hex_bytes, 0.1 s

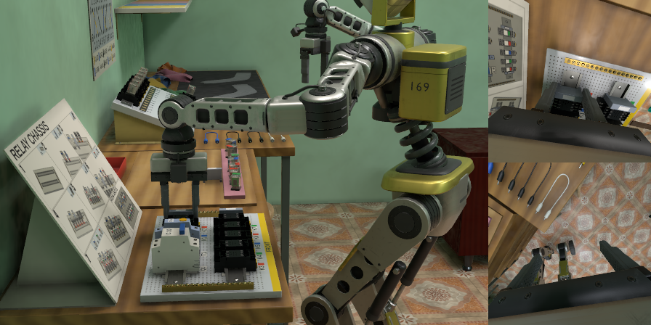R 217 311 2017, 0 100 0, 57 0 83, 110. L -133 469 1250, 0 100 0, 100 0 5, 47. Base. Camera 515, 0 28 96, 100 1 0

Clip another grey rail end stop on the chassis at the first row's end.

8008008008008008000008047F78007F47EC803702800800800
